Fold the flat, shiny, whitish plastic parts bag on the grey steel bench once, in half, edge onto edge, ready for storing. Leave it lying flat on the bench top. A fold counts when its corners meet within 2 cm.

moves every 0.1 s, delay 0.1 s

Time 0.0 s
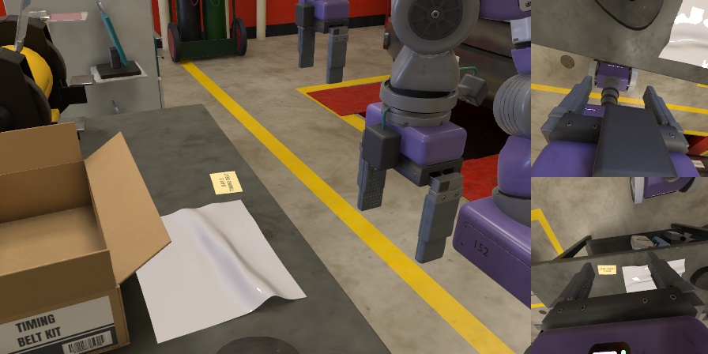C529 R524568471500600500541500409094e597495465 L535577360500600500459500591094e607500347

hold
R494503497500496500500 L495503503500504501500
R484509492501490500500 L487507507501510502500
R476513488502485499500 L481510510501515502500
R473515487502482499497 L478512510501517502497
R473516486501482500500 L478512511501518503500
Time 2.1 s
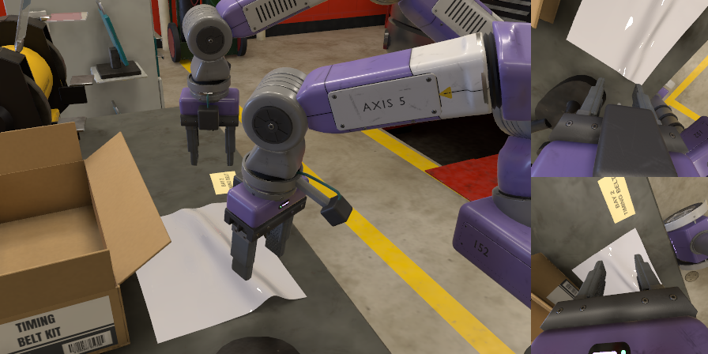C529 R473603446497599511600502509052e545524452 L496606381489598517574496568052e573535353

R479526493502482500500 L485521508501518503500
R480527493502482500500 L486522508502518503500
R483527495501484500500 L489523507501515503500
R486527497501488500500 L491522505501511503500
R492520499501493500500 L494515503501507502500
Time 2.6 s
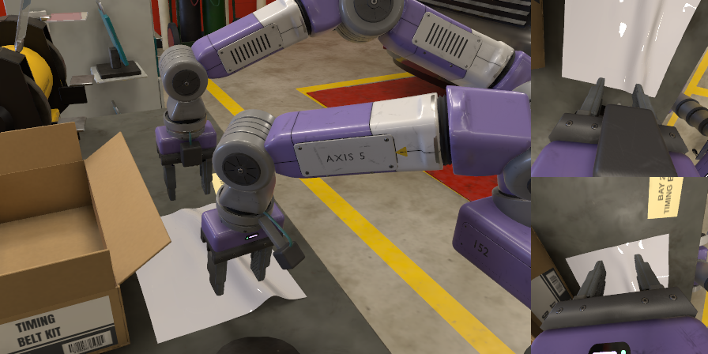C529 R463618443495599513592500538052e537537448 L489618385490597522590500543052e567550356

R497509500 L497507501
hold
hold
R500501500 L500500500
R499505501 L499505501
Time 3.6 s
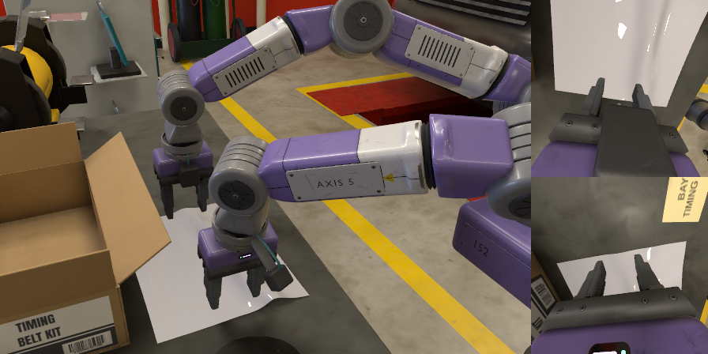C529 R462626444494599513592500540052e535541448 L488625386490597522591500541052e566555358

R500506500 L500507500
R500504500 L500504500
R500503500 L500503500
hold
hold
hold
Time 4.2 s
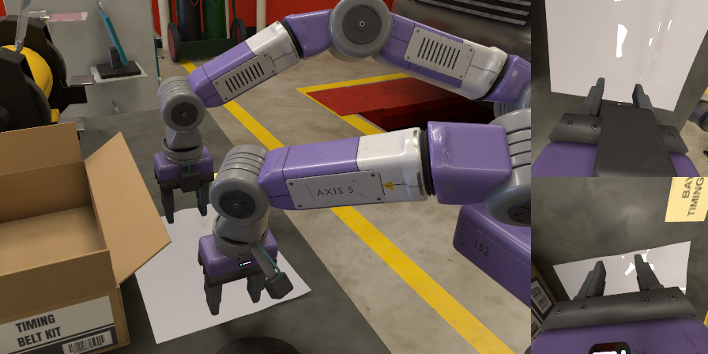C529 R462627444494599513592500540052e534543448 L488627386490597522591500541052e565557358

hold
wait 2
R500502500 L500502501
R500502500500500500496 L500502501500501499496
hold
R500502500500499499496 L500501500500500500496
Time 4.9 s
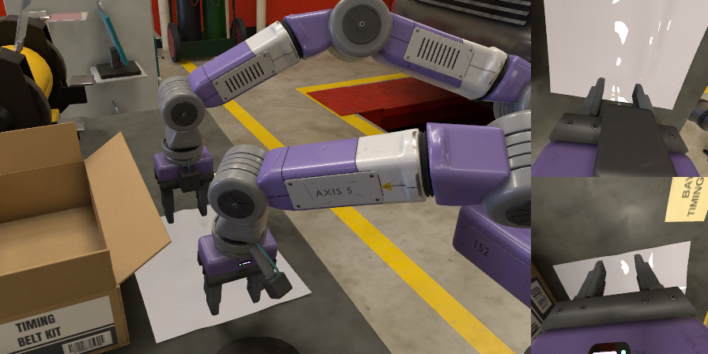C529 R462627444494599513592500540052e535543448 L488627386491597522592500540052e565557358

hold
R500502500500500500500
hold
hold
hold
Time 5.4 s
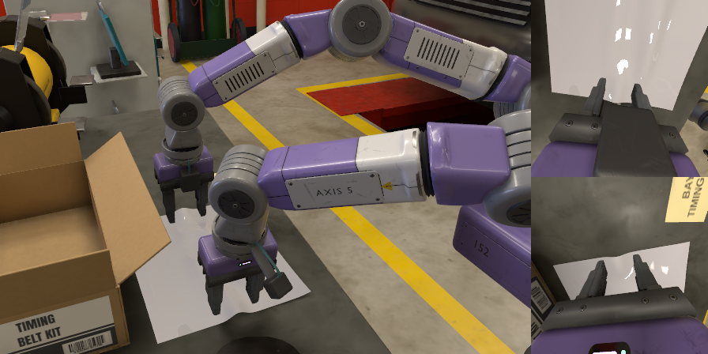C529 R462627444494599513591500541048e534543448 L488627386490597522591500540048e565557358

R500502500500500500496 L500501500500500500496
hold
R500502500500500500496 L499501500500500500495
hold
hold
hold
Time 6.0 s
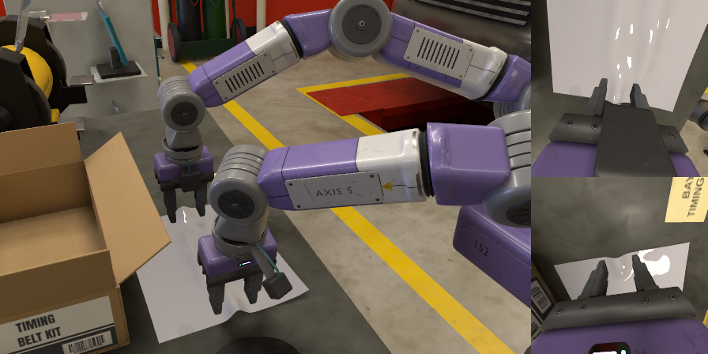C529 R462627444494599513591500541044e535543448 L488627386490597522591500540043e565557358

hold
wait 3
R500501500500500500492 L500501501500500500493
hold
hold
L500501500500500500504
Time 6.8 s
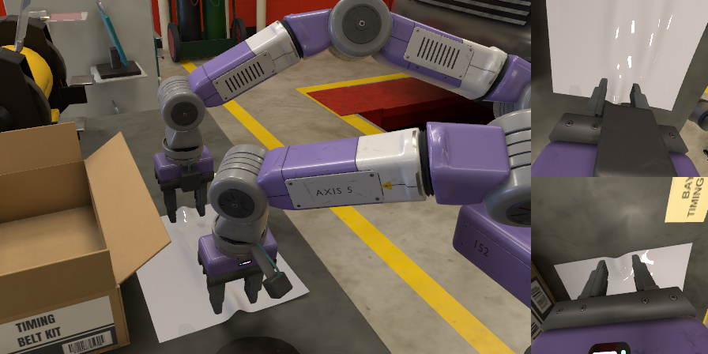C529 R462627444494599513591500541044e535543448 L488627386490597522591500540043e565557358

hold
hold
R499501499500500500493 L499501500500500500493
hold
L500500500
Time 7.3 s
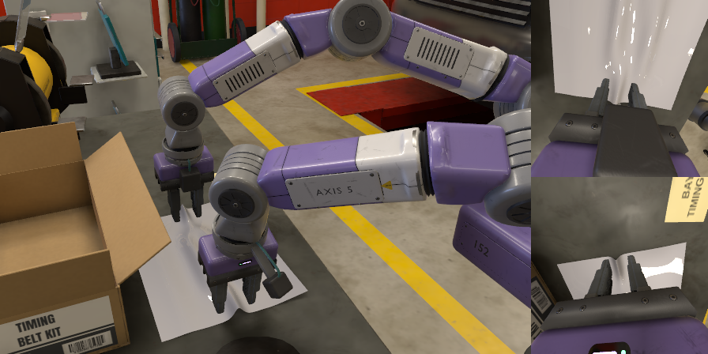C529 R462627444494599513591500541029e534543448 L488627386490597522591500540037e565557358

R500500500
hold
hold
R500500500500500500494 L499500500500500500494
hold
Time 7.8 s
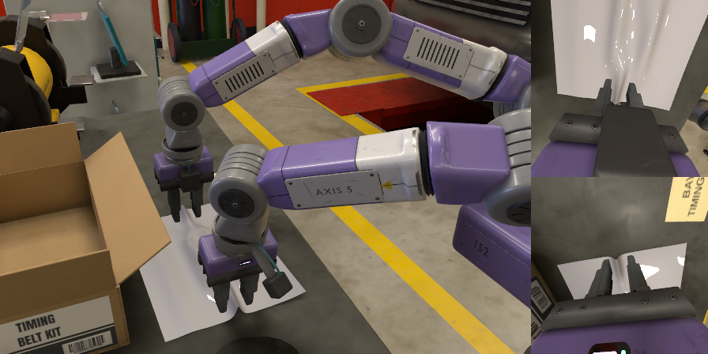C529 R462627444494599513591500541029e535543448 L488627386490597522591500540023e565557358

hold
hold
hold
hold
hold
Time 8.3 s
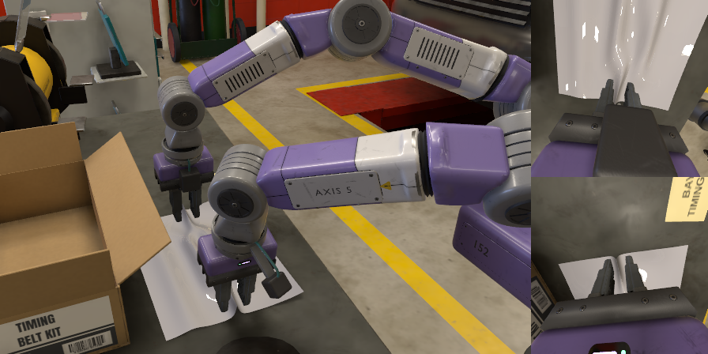C529 R462627444494599513591500541023e535543448 L488627386490597522592500540023e565557358

R499499500 L500499500
R500499500500500500490 L500498500500500500490
R500499500500500500492 L500499500500500500492
hold
hold
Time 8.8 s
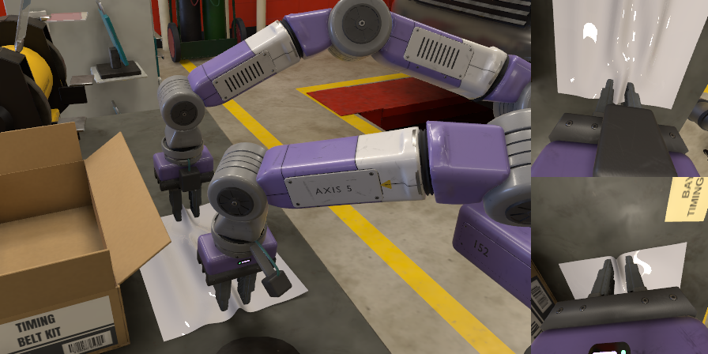C529 R462627444494599513591500541023e535543448 L488627386490597522591500540023e565557358

L500500500
hold
R500500500500500500492 L500500500500500500492
R500500500500500500492 L500500500500500500492
R500500500500500500492 L500500500500500500492
hold
R500500500500500500495 L500500500500500500493
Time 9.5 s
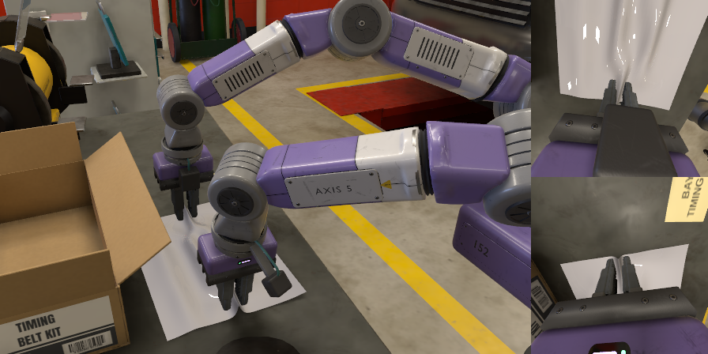C529 R462627444494599513591500541005e535543448 L488627386490597522591500540006e565557358

hold
L500500500500500500495
hold
hold
hold
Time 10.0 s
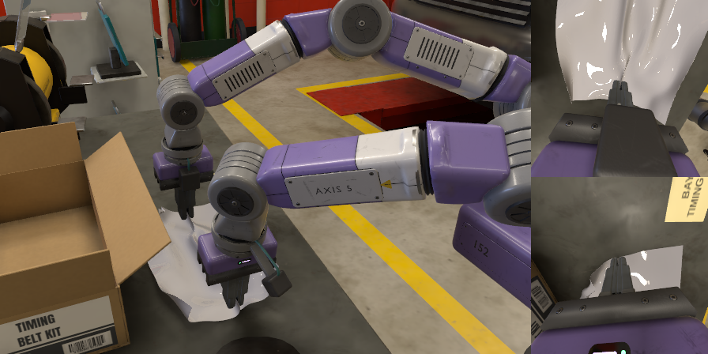C529 R462627444494599513591500541002e535543448 L488627386490597522591500540002e565557358

hold
hold
hold
hold
hold
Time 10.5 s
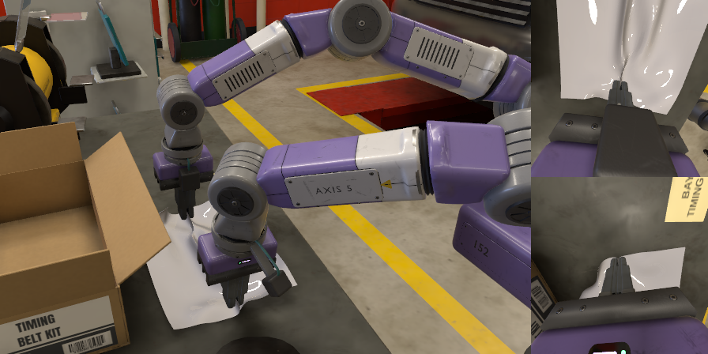C529 R462627444494599513591500541002e535543448 L488627386490597522591500540002e565557358

hold
hold
hold
hold
hold
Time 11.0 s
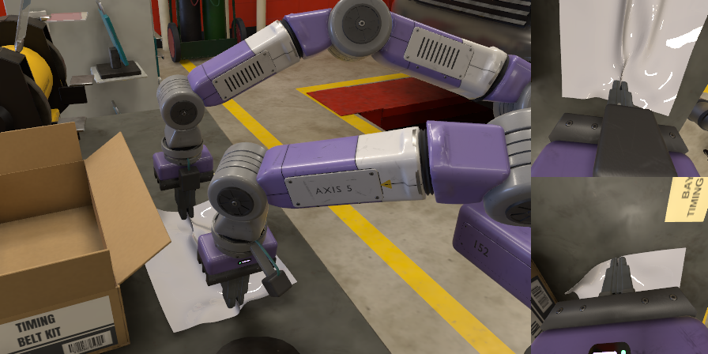C529 R462627444494599513591500541002e535543448 L488627386490597522591500540002e565557358

hold
hold
hold
hold
hold
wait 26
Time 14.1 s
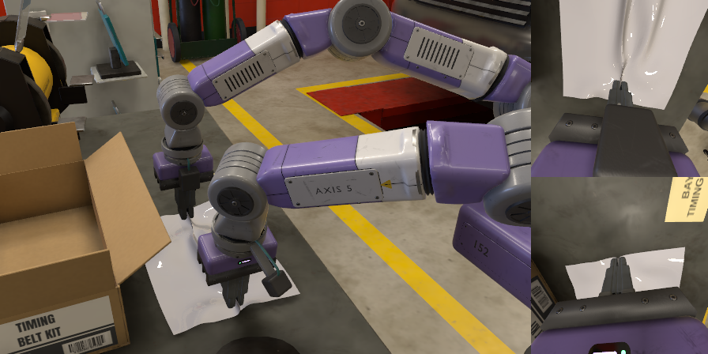C529 R462627444494599513591500541002e535543448 L488627386490597522591500540002e565557358

hold
hold
hold
R500494500 L500495499
R500488500 L501488499
R500481500 L501481499
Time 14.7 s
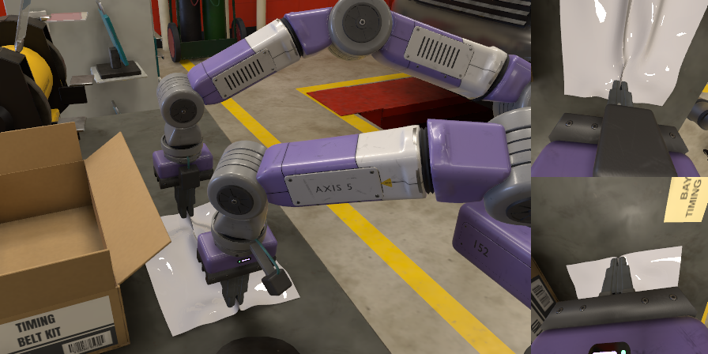C529 R462625444494599513591500541002e535542448 L487625386490597522591500540002e565557358

R500477500 L501476498
R500473500 L500472498
R500471500 L501471498
R500469500 L501470499
R500469500 L501469499
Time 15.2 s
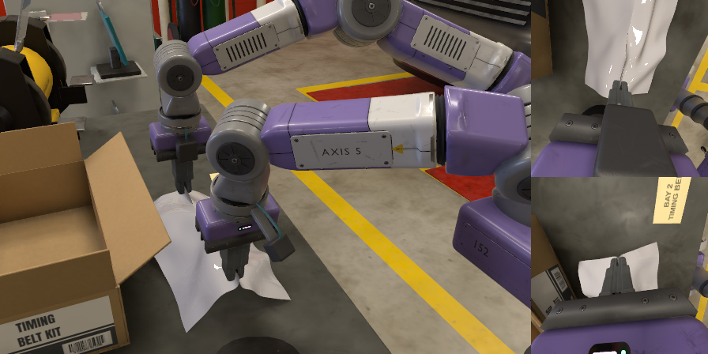C529 R462610444494599513591500541002e538535448 L488609385490597522591500540002e567549358

R500471500 L501471499
R500474501 L500474499
R500479501 L500478499
R500484501 L500484500
R500491500 L500492500
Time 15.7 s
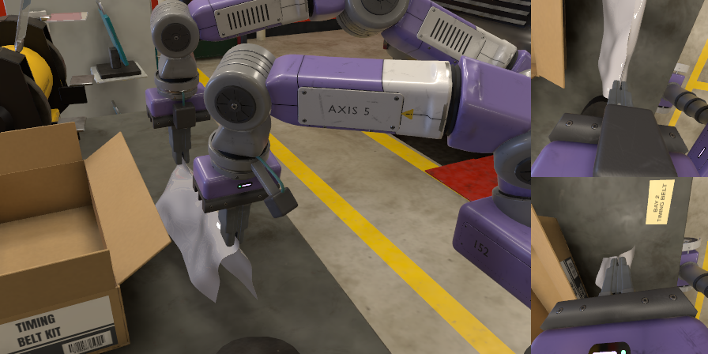C529 R462598444494599512591500541002e539532447 L488597385490597522592500540002e568547361

hold
L500500499
hold
hold
hold
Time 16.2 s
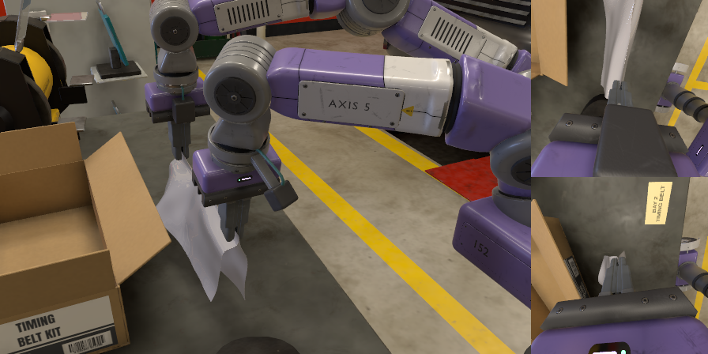C529 R462596444494599513591500541002e539532447 L488596385490597522592500540002e567548362

hold
hold
hold
hold
hold
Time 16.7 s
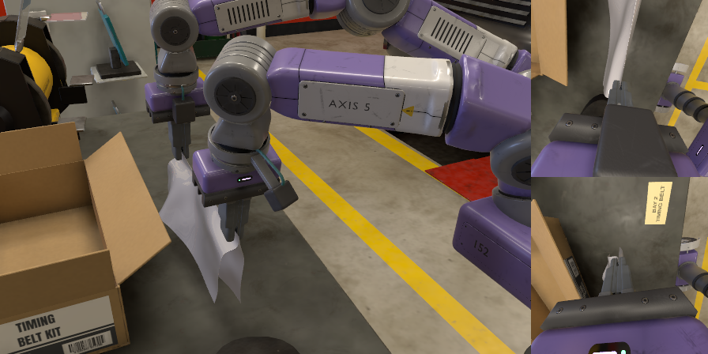C529 R462596444494599513591500541002e539532447 L488596385490597522591500540002e567548362

hold
hold
hold
hold
hold
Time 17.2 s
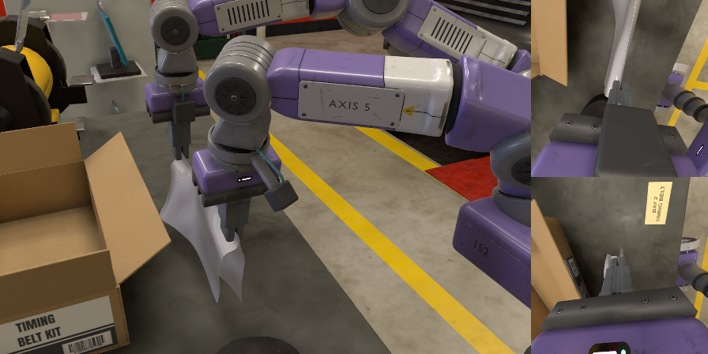C529 R462596444494599513591500541002e539532447 L488596385490597522592500540002e567548362

hold
hold
hold
hold
hold
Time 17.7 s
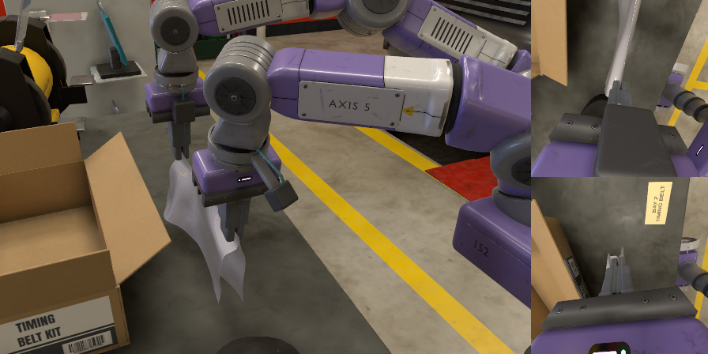C529 R462596444494599513591500541002e539532447 L488596385490597522592500540002e567548362

hold
hold
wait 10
Le502496504
hold
hold
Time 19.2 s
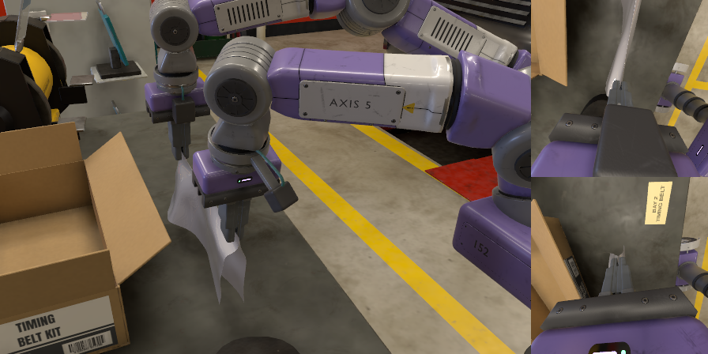C529 R462596444494599513591500541002e539532447 L488596385490597522591500540002e568547363

Le501499505
hold
Le502499506
hold
R499500500499500502500 L499500500499500502500
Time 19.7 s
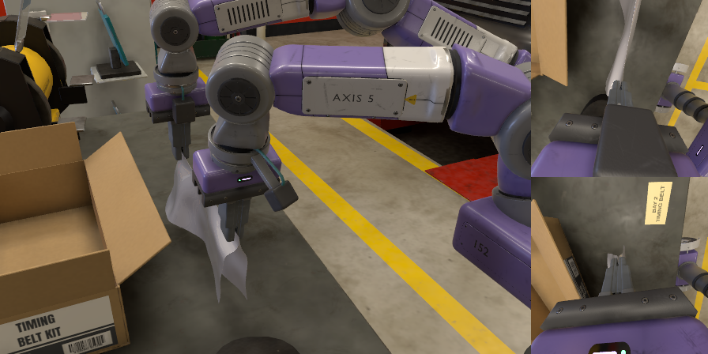C529 R462596444494599513591500541002e539532447 L488596385490597522591500540002e568547365

R498499500498500504500 L499500500498500504500e506479505
R499499499498500506500 L498499499497500506500
R498500499497500508500 L497499499497500508500
R497500498496500509500 L497500498496500509500
R497500498495500510500 L497500498495500510500
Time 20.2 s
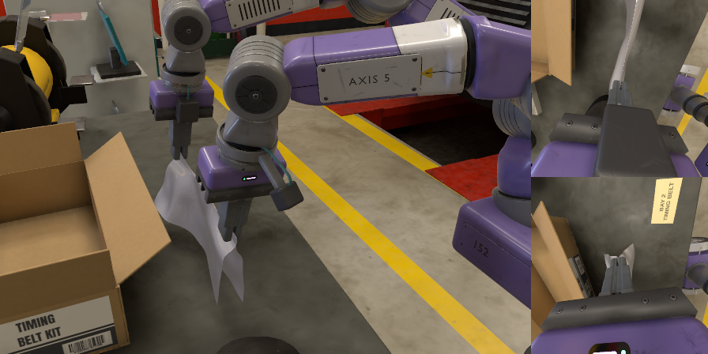C529 R461596443484598508591511540002e543527450 L487596385481596518591511540002e572537367

R497500499495500510500 L497500499495500510500
R497500499495500510500 L498500499496500510500
R496501499496500510500 L497500498496500510500
R497501499496500511500 L497500499495500511500
R497500499495500511500 L497501499495500511500
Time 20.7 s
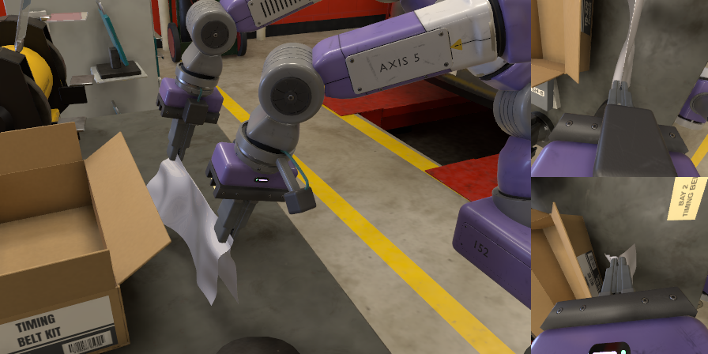C529 R459596442466594500587531539002e549520455 L485596384463592510587531538002e579525370

R497500499495500510500 L497500499495500510500
R497501499495500510500 L497500499495500510500
R497501499496500510500 L497501498496500511500
R498501499496500510500 L498502499496500510500
R498502499495500511500 L498502499495500510500
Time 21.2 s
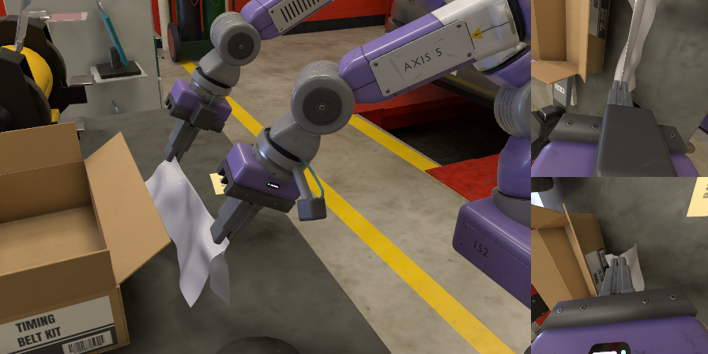C529 R458597442447584492578552535002e555515460 L484597383444583501578553534002e585519375

R497503499495500511500 L498503499495500510500
R498504499496500510500 L498504499495499511500
R498505499496500510500 L497506499495499511500
R497506499495500510500 L497507499496500510500
R497508499495500510500 L498508499496500510500
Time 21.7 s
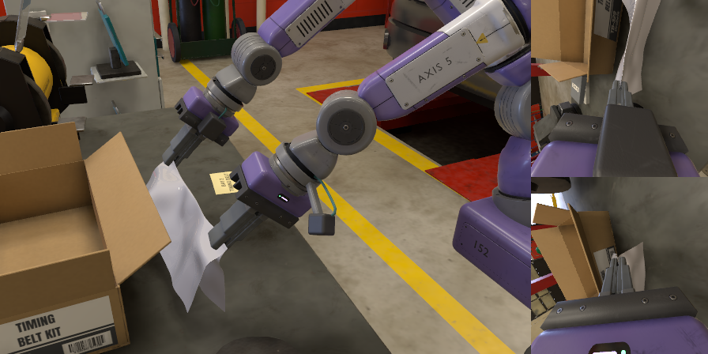C529 R456599441432571485566570529002e557514461 L483599382429570495566569529002e588519384

R498510499496500510500 L499510499495500510500
R502515500496500510500 L502515501495500510500
R506522503496500509500 L505521503496500509500
R511526506497500507500 L510525505497500507500
R515526507498500505500 L515525506498500505500
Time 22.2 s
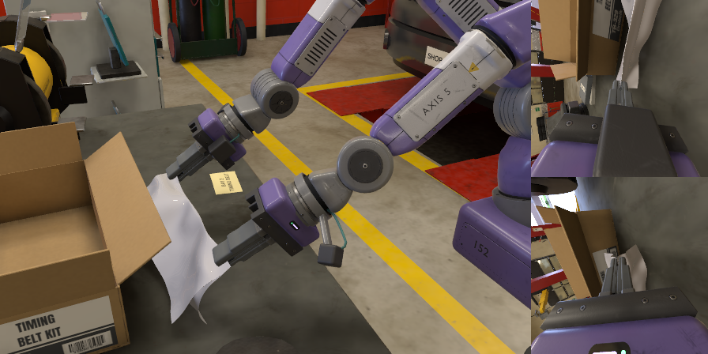C529 R458607442421558480554581524002e554516459 L484607383419557490554581524002e589525396

R519522509499500504500 L520523508498500504500e507513522
R523519510 L523520510e510510521
R525517511499500502500 L525517511499499501500e513509522
R526515511 L526515511499500502500e515509522
R527514512499500502500 L527513512499500502500
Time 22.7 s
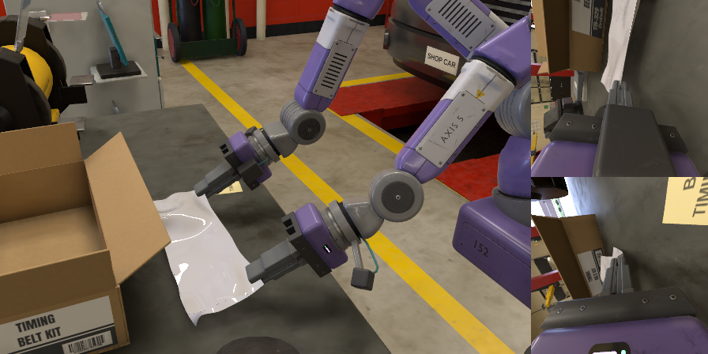C529 R470618447418553479549584522002e551520461 L495618388416553488549584522002e594532409

R527512512499500502500 L528512512499500502500
R525509512499500502500 L525509511499500502500
R522506510499500502500 L522507510499500502500
R518504507 L518505509
R513503506499500501500 L513503507
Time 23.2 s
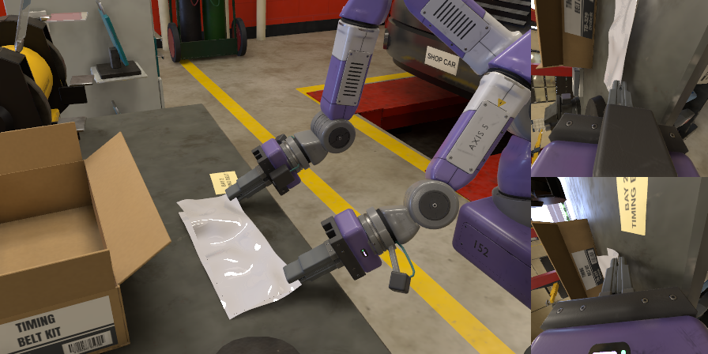C529 R484623453416550478546586520002e552522467 L510623395414549488546586520002e605537421

R507501504 L507501505
R503501501
L500500500500500501500
L500500500
hold
